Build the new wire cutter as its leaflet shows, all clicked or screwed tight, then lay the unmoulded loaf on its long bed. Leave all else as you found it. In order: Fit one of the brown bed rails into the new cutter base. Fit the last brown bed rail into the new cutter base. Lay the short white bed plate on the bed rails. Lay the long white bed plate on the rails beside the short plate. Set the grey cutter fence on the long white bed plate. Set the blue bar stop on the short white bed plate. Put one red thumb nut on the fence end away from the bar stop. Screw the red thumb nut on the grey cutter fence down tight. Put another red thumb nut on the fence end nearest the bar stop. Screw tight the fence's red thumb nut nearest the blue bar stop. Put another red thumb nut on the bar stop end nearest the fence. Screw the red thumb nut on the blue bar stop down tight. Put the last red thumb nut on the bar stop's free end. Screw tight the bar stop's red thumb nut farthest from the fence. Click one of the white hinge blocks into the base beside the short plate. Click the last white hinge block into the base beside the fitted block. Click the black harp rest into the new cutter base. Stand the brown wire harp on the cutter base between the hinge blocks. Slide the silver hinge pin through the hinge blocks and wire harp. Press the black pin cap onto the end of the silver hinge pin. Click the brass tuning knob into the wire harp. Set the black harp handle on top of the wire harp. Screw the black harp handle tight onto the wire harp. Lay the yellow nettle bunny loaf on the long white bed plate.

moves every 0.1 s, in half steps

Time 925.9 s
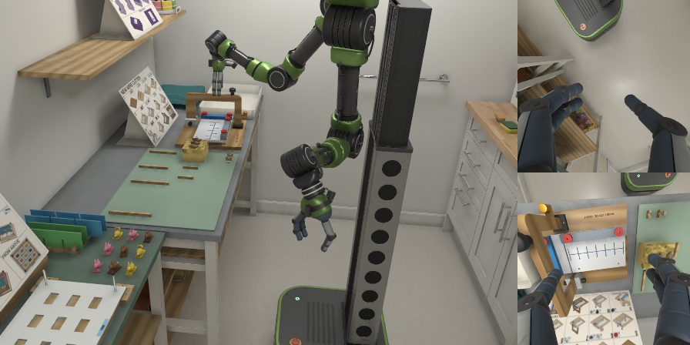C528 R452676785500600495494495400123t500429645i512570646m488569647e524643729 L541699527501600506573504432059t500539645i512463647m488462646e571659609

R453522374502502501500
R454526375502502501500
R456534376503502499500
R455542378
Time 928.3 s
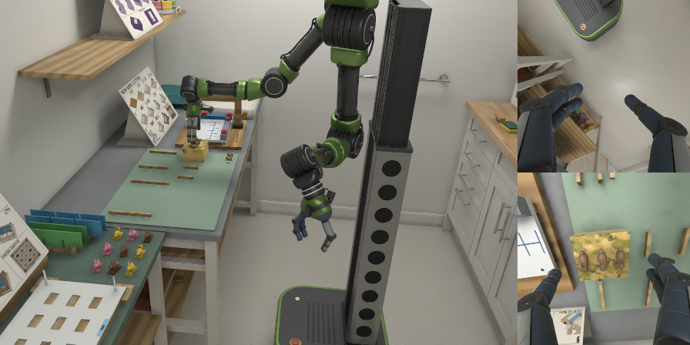C528 R432709735500600499492499400123t500429645i512569647m488569647e516642709 L541700527501600506573504432059t500539645i512463647m488462646e571659609

R504522502
R501546503
R501564503
R501568503
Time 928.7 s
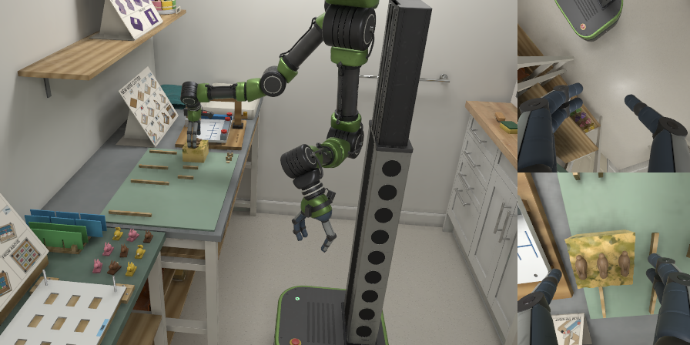C528 R431717736500600499492499400123t500429645i512569647m488569647e514641709 L541700527501600506573504432059t500539645i512463647m488462646e571659609

R501564503502500501500
R502556501
R503544499
R503530499500500500500
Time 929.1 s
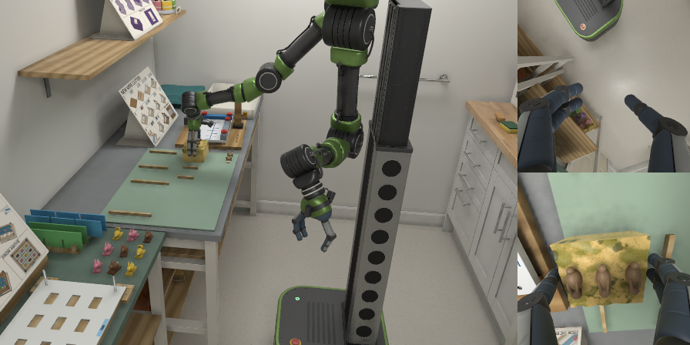C528 R431727736500600500491499400123t500429645i512569647m488569647e510638710 L541700527501600506573504432059t500539645i512463647m488462646e571659609

hold
R502506501
hold
Rt500504500i500496500m500496500
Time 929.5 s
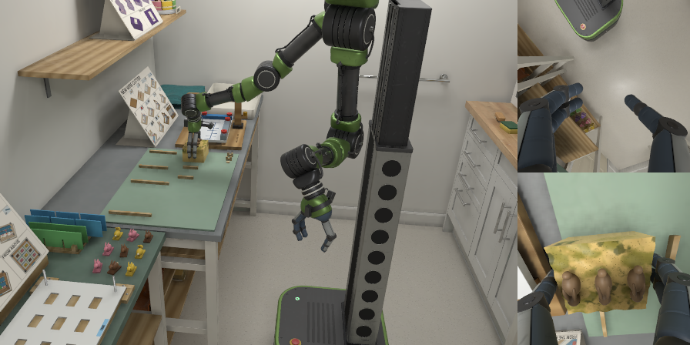C528 R431728736500600499491499400123t500429645i512569647m488569647e508636710 L541700527501600506573504432059t500539645i512463647m488462646e571659609

Rt500505500i500495500m500495500
Rt500505500i500495500m500495500
Rt500505500i500495500m500496500
Rt500505500i500495500m500496500
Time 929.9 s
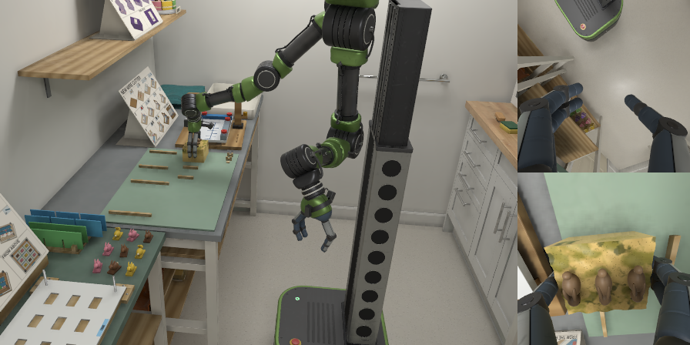C528 R431728736500600499491499400109t500436646i512562647m488563647e508636710 L541700527501600506573504432059t500539645i512463647m488462646e571659609

Rt500505500i500495500m500496500
Rt500505500i500495500m500496500
Rt500499500i500495500m500496500
Ri500500501m500500499
Rt500506501i500496501m500497501
Rt500514501i500493501m500494501
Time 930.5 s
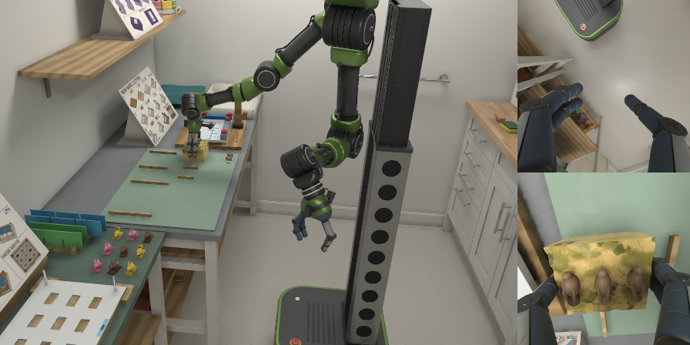C528 R431728736500600499491499400103t500439646i512559647m488559647e508636710 L541700527501600506573504432059t500539645i512463647m488462646e571659609

Rt500517501i500488501m500489502
Ri500487501m500488501
Ri500486501m500487501
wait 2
R503488499
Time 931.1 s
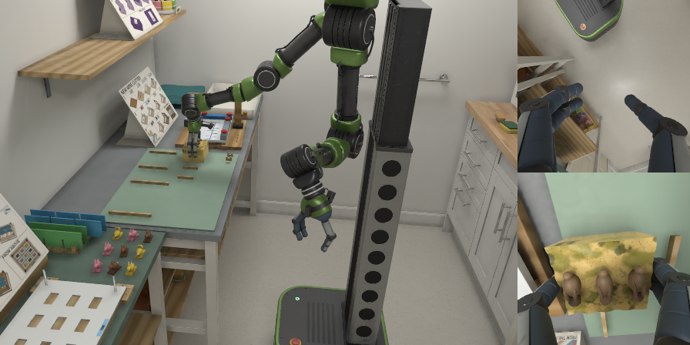C528 R431728736500600499491499400100t500442645i512559647m488559647e508636710 L541700527501600506573504432059t500539645i512463647m488462646e571659609

R503476499
R502458501
R502444505
R508434531
